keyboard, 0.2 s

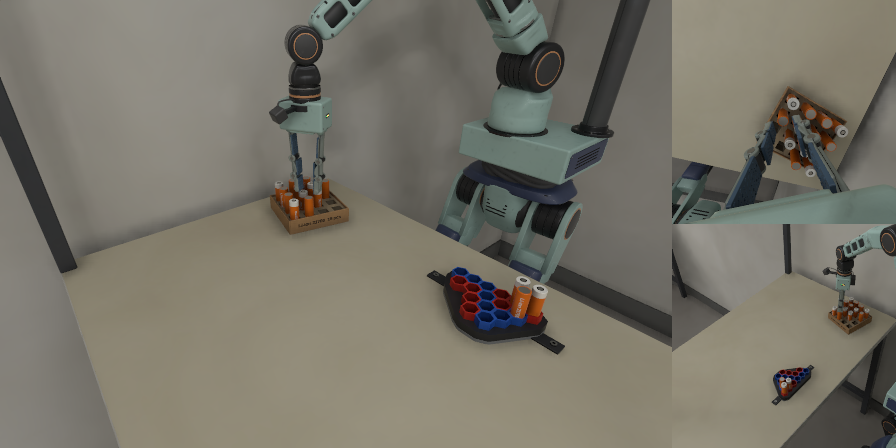R -63 351 801, 0 100 0, -94 0 34, 32. Base. Camera 462, 0 50 87, 100 0 0

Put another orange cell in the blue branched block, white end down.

> f7 s1
